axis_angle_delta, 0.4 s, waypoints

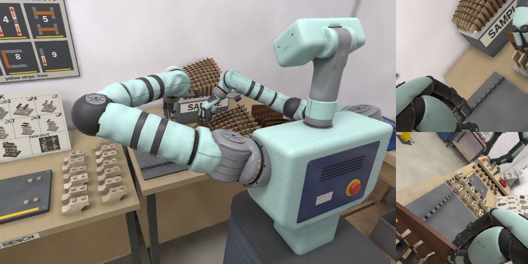R 527 57 138, 2 2 -100, 1 100 2, 2, tips 13 32 105, 18 46 105, 4 47 105. L 461 242 221, 1 0 -100, -100 0 -1, 12, tips 13 -27 105, 18 -51 105, 3 -52 105. Base. Camera -317 493 658, 77 -36 -52, -40 -91 4

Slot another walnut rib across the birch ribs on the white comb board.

right position: 0.1 0.0 -1.0; gripper: 0.1; thumb: 0.1 1.0 -0.3; index: -0.1 -0.6 -0.2; middle: -0.1 -0.3 -0.1
left position: 0.0 0.0 0.0; rotation: 1.00 -0.02 0.06 0.1; gripper: 1.2; thumb: 0.0 0.0 0.0; middle: 0.0 0.0 0.0
base: 0.0 0.0 0.0
